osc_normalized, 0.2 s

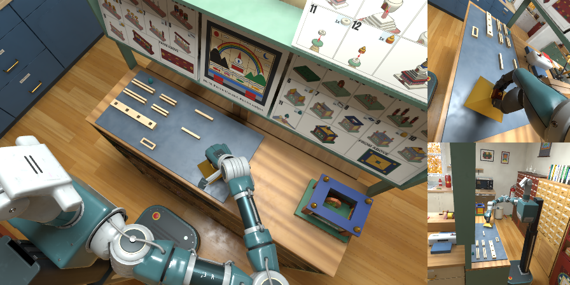R 421 -155 76, 0 1 -100, 43 90 1, 18, tips 14 31 124, 24 63 126, 7 64 125, -10 40 59, -21 39 53. Base. Camera 183 -367 1027, 30 26 -92, 57 -82 -5

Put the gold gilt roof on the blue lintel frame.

[0.046, -0.112, 0.113, 0.001, -0.001, -0.055, 0.94, 0.003, -0.007, 0.004, 0.000, 0.000, 0.000, 0.000, 0.000, 0.000, 0.001, 0.005, -0.007, -0.002, 0.007, -0.010, 0.000, 0.000, 0.000]
